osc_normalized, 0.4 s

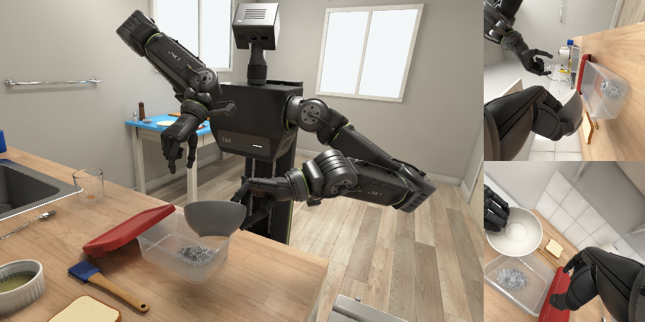R 452 27 194, 8 0 -100, 100 0 8, 27, tips 12 12 104, 12 67 105, 6 37 62, -8 34 55, -18 32 50. L 494 204 135, 70 -25 -67, 3 95 -32, 0, tips 12 -29 104, 17 -42 106, 3 -40 102, -10 -39 102, -23 -46 91. Camera 908 433 421, -83 -46 -33, -50 87 4

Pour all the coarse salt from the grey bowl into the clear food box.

[-0.001, -0.001, 0.001, 0.000, 0.000, 0.000, 0.33, 0.000, 0.000, 0.000, 0.000, 0.000, 0.000, 0.000, 0.000, 0.000, 0.000, 0.000, 0.000, 0.000, 0.000, 0.000, -0.368, 0.326, -0.073, -0.324, 0.309, 0.075, 1.00, 0.000, 0.000, 0.000, 0.000, 0.000, 0.000, 0.000, 0.000, 0.000, 0.000, 0.000, 0.000, 0.000, 0.000, 0.000]
